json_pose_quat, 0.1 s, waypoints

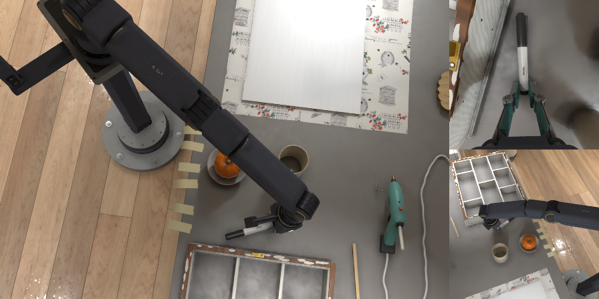R 680 77 21, -8 -21 -97, -93 38 0, 16. Camera 726 -106 1255, -22 16 -96, 61 80 0
{"arm": {"position": [0.680, 0.077, 0.021], "rotation": [0.094, 0.554, -0.825, 0.064], "gripper": 0.016}}

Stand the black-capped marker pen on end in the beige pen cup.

{"arm": {"position": [0.680, 0.080, 0.079], "rotation": [0.092, 0.489, -0.864, 0.079], "gripper": 0.000}}
